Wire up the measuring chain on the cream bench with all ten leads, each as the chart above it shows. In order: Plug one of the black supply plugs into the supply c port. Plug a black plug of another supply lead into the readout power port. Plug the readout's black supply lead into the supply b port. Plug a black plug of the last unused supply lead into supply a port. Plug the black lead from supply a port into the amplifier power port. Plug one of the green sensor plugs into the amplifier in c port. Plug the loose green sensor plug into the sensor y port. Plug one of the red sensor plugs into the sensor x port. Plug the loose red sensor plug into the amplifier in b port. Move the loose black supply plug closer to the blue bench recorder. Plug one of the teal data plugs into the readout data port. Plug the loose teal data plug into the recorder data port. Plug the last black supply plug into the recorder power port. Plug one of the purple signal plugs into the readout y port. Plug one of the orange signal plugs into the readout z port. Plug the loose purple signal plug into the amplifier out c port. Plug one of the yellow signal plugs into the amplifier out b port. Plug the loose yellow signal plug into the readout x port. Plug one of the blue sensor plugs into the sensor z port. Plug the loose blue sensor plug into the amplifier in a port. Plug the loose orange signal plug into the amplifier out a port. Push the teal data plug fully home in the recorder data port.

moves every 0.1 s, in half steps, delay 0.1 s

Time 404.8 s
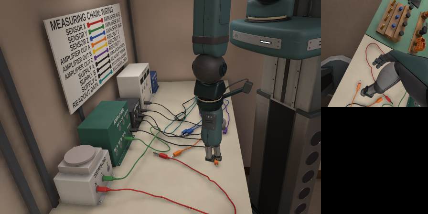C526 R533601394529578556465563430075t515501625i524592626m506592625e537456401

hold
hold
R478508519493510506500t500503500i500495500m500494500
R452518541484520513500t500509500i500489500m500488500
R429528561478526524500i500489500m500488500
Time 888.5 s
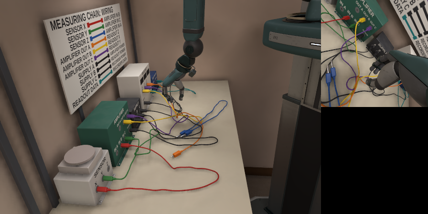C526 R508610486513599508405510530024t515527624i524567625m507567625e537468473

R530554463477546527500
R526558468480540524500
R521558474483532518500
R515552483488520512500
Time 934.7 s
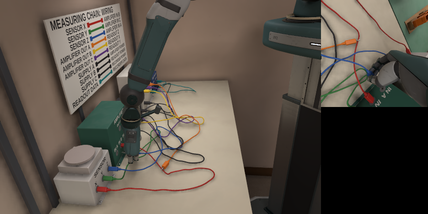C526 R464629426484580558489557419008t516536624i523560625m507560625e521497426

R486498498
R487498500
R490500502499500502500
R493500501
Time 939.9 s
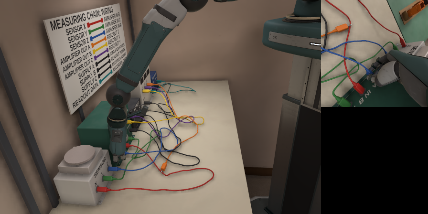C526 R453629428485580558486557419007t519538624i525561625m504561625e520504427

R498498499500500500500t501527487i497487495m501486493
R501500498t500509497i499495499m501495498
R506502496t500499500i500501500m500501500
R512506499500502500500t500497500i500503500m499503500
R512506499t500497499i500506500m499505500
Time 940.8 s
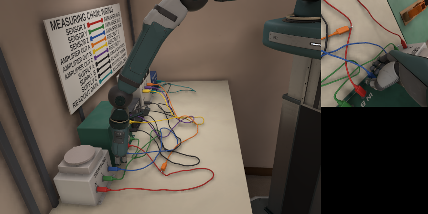C526 R455629427485580558486557419024t516527624i524566625m506566626e520504427

Rt499505500i500495500m501495500
Rt500506500i500495500m500494500
Ri500495500
Rt500505500i500495500
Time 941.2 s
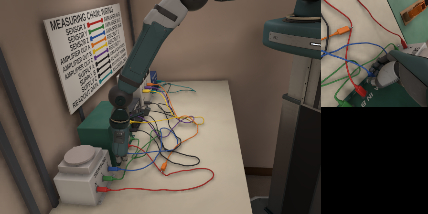C526 R455629427485580558486557419012t515533625i524559626m507559626e520504427

Rt500507498i499497499m500496498
Rt502522491i498491496m499489494
Rt504534484i497484493m498483491
Rt505537481i497482492m498482490
Rm499481490
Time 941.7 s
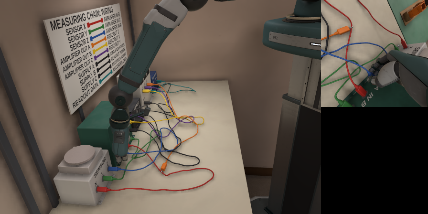C526 R455629427485580558486557419008t515535624i524558625m504558625e520504427

R498498499500500500500i496482492
hold
R498500499t504530486i495486494m496484492
Rt503526488i495488495m495486493
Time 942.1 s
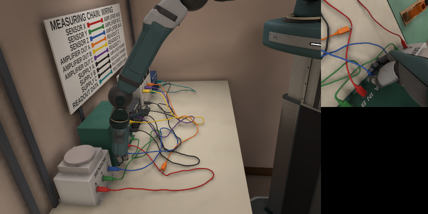C526 R455629427485580558486557419007t515535624i526557625m510558625e520504427

Rt504528488i496487495
Rt506531485i497485493m498483491
R496498500t507536481i496482492m498481490
R492498503
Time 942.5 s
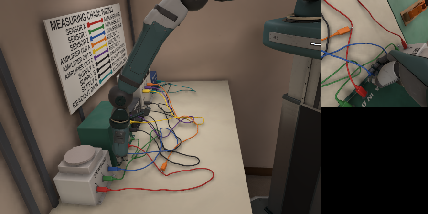C526 R455629427485580558486557419007t515535624i525558625m509558625e520504427

R489496504
R489496504
R489496504499502502500
hold
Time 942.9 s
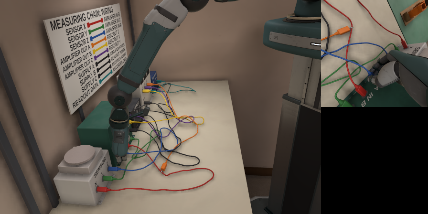C526 R455629427486580558487557419007t515536624i521559625m507558625e520504427

hold
R486496507
R483496508
hold
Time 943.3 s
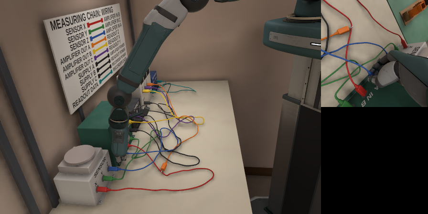C526 R454629428486580559486557419007t515536624i521559625m507559626e520505427

R486496507
Rt505535482i499481492m498480489
hold
R489496506
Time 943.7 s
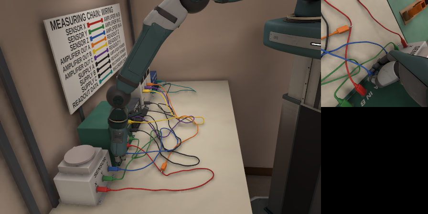C526 R454629428486580559486557419007t516536624i522559625m505559626e520505427

R493498501
R496500498
hold
R496500500t503535482
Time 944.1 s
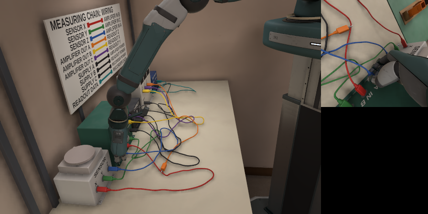C526 R454629428486580558486557419007t516536624i522558625m504558626e520505427

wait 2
R497500501t501519493i499490496m501490495
R498500499500500500500t501500500i500499500m500499500
R498498499t500498500i500502500m500502500
Rt500497500i500504500m499504500
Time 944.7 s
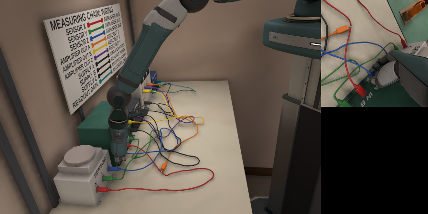C526 R454629427486580558486557419011t516533625i522559625m504559626e520505427

Rt500494500i500508500m500507500
Rt500494500i501506500m501506500
Rt500496500i501503500m502503500
Rt500499500i501500500
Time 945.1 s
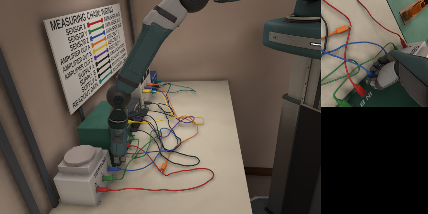C526 R454629427486580558486557419024t516527624i523566625m505566626e520505427

R501498498
R508490493500498500500
R518478484500496500500t500499500i500501500m501501500
R534466478500496500500
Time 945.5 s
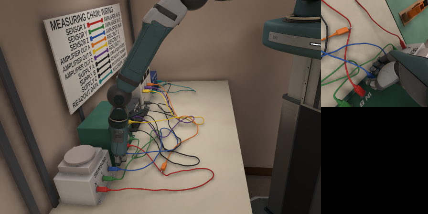C526 R456627426485580558487557419024t516527624i524566625m506566626e521501426

R547456475
R552456478497506503500
R551464484496516505500
R545480492492530507500
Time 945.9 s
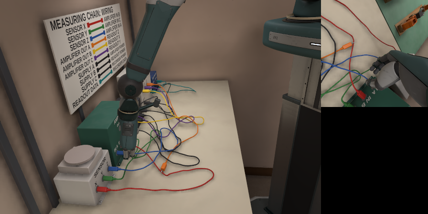C526 R466618421485581557482555418025t515526624i524567625m507567626e523485423

R534492498487542509500
R527500504484548510500
R523506506484550510500
R521506507482552511500
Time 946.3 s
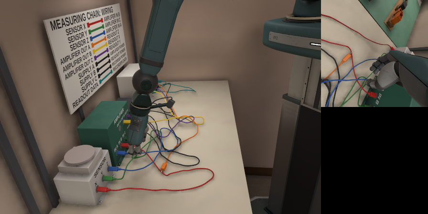C526 R473618421496585552454545423025t515526624i523567625m507567626e524481423

R523506508482552511500
R523506508479550512500
R523508508479550512500
R523508508477550511500
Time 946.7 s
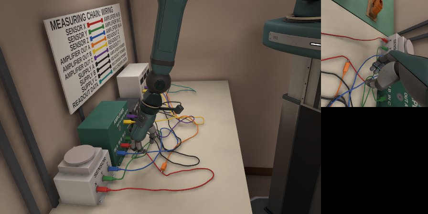C526 R479620422507593535421527445026t515526624i523567625m507567626e524479426

R524508509475550511500
R524508509474548512500
R524508509474548512500
R526508510473546512500
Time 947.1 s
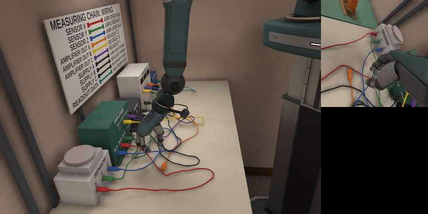C526 R484621423507599513404511474026t515526624i523567625m507567626e524480429

R526512510473544512500
R523520508478536510500
R516528508481528507500
R511532505489518506500
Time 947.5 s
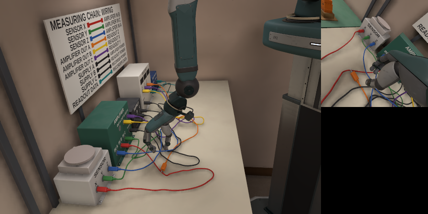C526 R489626424501600494400501501026t515526624i523567625m507567626e522485431

R505528503494510504500
R502516501
R500506500
hold
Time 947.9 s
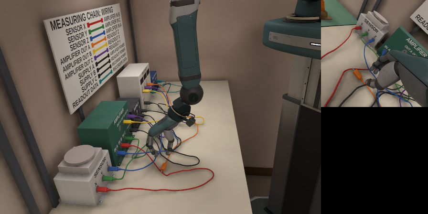C526 R489630424499600491400500506026t515526624i523567625m507567626e521489431

hold
R506508487497500501500i500501500m500501499
R510516474494502499500
R507528475m500501500
R503534484497500501500
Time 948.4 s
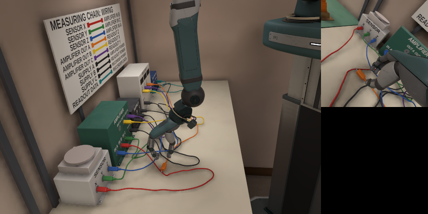C526 R490632421500599489400500506026t515526624i524568625m507568625e521493429

R500530487499498502500
R496520485500496500500
hold
R500504496
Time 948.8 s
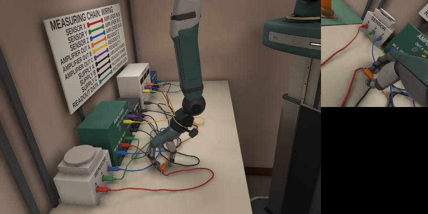C526 R490637418499599488400500505026t515526624i523567625m506567625e521497427

Rt500506500i501495500m500494500
R501504498500500500500t500504499i500498500m500499500
Rt501515496i499494499m500493498
Rt502527490i498487496m499488495
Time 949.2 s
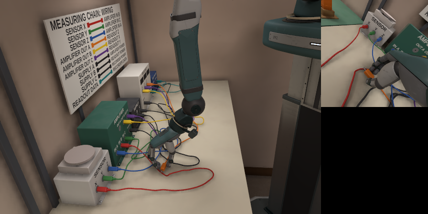C526 R490637418499599488400499505019t516531624i524565625m506564625e521498427

Rt504533484i498482493m499484492
Ri498482494
R503502499i498482494m499485494
Rt503527486
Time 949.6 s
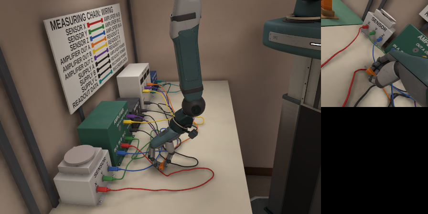C526 R490637418499599488400499505008t516540622i524564625m506561623e521498427

Rt503528486i497481493m499484493
Rt503529485i497480493m499483492
hold
R503500499
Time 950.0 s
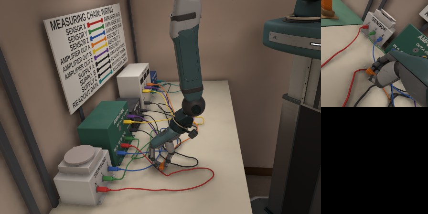C526 R490637418499599488400499505008t516539622i523563625m506560624e521498427

R507490499
R511476496502498501500
R522464490504492500500
R536462488507486499500
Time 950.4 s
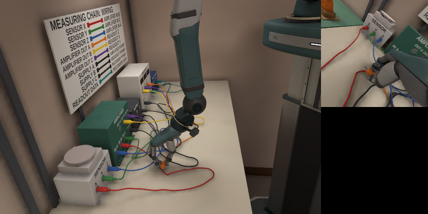C526 R492634417499599489400499503004t516541622i523560625m505559624e521493426

R539468487508486502500
R535478487506486501500
R519488491504492500500
R506496496
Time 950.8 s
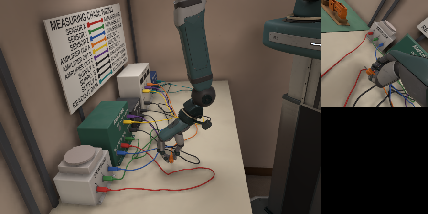C526 R499628415500600494400499493006t516540622i524561625m505560624e522488423

hold
hold
hold
R503500499500498500500
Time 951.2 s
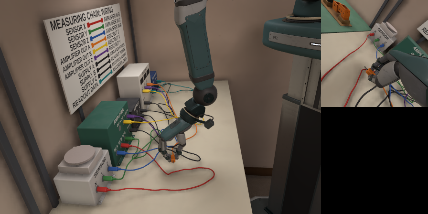C526 R500628415500600494400499492006t516539622i524561625m505560625e522488423

R517502497506490501500
R536504494511482501500
R553504491514474502500
R567506489518468504500
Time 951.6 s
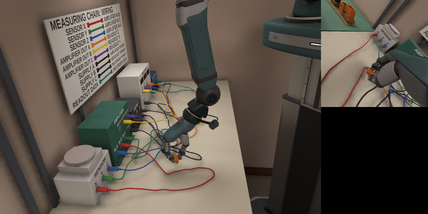C526 R505628414499600499402499483007t516539622i524561625m505560625e523488421

R572506492518468504500
R572506498516472503500
R569508508510482502500
R568508516505492503500t504531484
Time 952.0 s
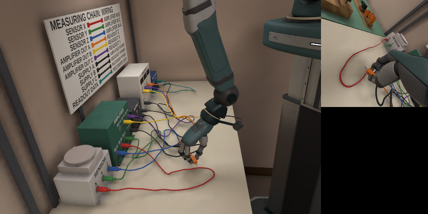C526 R520629414495599511408500461007t516539622i524561625m505560625e523493416

R562510522
R556512526501504498500
R547514526501506498500
R537518524500506500500
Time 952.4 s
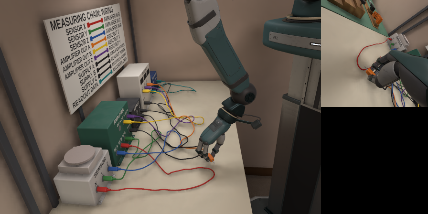C526 R534632419495599513408501461007t516538623i524561625m505560625e522501418

R526520516500506500500
R515520509
R507516503500500500500
R503512497
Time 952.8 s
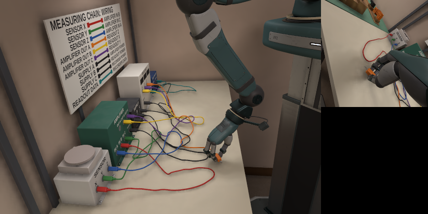C526 R539636422495599513407500464007t516538623i524561625m505560625e521508420

hold
hold
hold
Rt501516493i499491497m500492496
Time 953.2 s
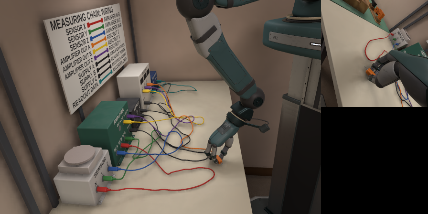C526 R539637421495599513407500463007t516538623i524561625m505560625e522509420

Rt499500500i500499500m500499500
Rt500498500i500502500m500502500
Rt500497500i500504500m500504500
Rt500493500i500507500m500507500
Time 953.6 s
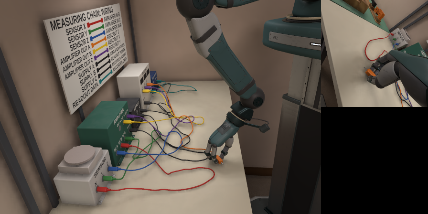C526 R539637421495599513407500463013t516535623i524564625m505563625e522509420

Rt500491501i500505500m501507500
Ri500501500m501503500
Rm501499500
R500494500t500497501i500501500m501500500
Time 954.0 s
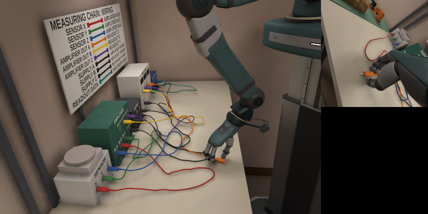C526 R539637421495599513407500463026t516527624i524567626m506568625e522509420

R500480500m500501500
R499468502496506498500
R499460502492514494500t500499500
R499460502486524491500
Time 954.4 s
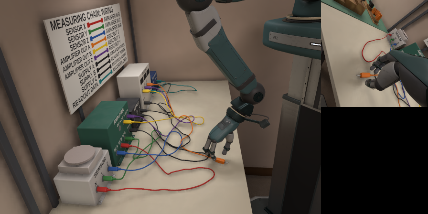C526 R539631421498599510405501468029t515525625i524569626m506569625e521502420

R497464503481534489500
R496468505477540487500
R497472505477542487500
R500478504481538489500
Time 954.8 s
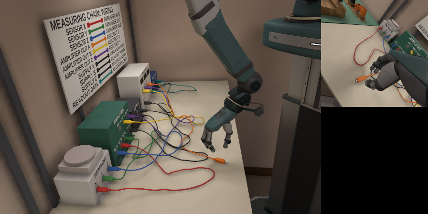C526 R539623421507600493400507496030t515524625i524569626m506569625e522492424

R498482504485530491500
R499488502490520493500
hold
hold
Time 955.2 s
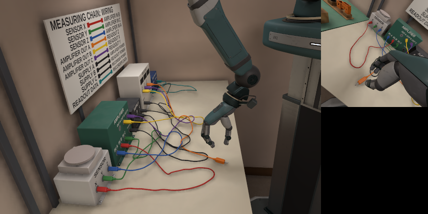C526 R539621421510598484401512510030t515524625i524569626m506569625e522488425

R499500502500500500500
hold
R499500502497506497500t500501500i500499500m500499500
R499502502493516490500
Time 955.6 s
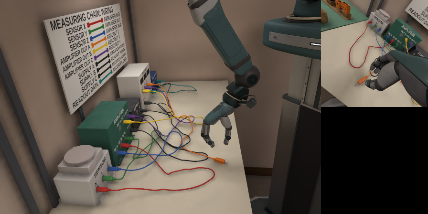C526 R539621421511598483402513512030t515524625i524569626m506569625e522487426

R499504502487528485500
R500504504485538480500
R500504504485544475500
R502504505484548473500
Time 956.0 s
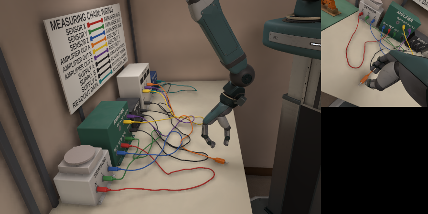C526 R539622421519593468411530535028t515525625i524568626m506568625e523483428

R501504507486550474500
R501504507488552474500
R502504505490552473500
R502504505492550474500
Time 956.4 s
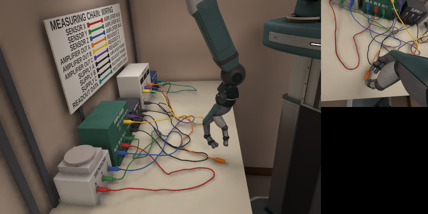C526 R539622422520585451439550562028t515525625i524568626m506568625e524480429

R502504505495550473500
R502504505497552472500
R503504503499552473500
R503504503503552475500
